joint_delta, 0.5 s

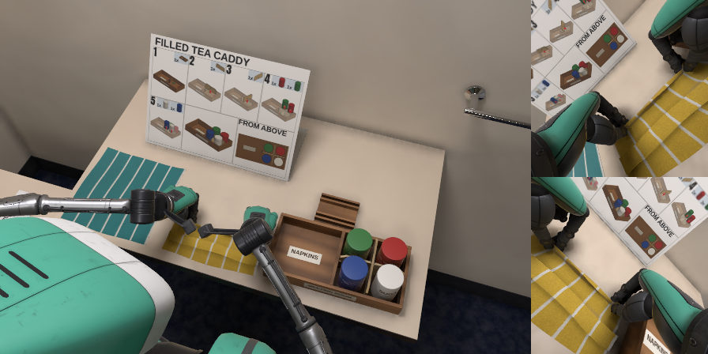R joints 28 31 -41 116 17 -79 37, 472 -86 16, -1 0 -100, 98 20 -1, 0, tips 15 37 125, 24 49 125, 6 48 126, -10 41 63, -21 39 57. L joints 68 47 -86 116 32 -66 67, 471 81 15, -2 0 -100, -98 21 2, 0, tips 14 -37 125, 25 -49 125, 6 -50 126, -10 -41 61, -21 -40 55. Torso joints 250. Base. Camera -45 -282 1072, 54 17 -82, 30 -95 0

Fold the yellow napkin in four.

R502504505531501473505500t501515495i498493497m499493496r500500495l500501497 L508509512529505475507500t502484495i498506498m500505497r500499496l500498496 B500500500
